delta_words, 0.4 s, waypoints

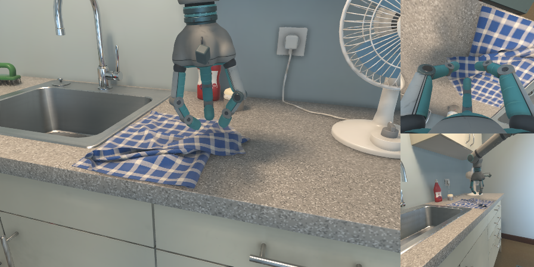R 21 209 584, 10 99 1, -86 9 51, 42, tips 0 -31 179, 26 15 179, -26 15 179. Camera 1202, 0 39 92, 100 -1 0

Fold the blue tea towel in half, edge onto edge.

R right 68 down 13 away 5 cw 6 tipleft 6 open 1t500500500i500500500m500500500
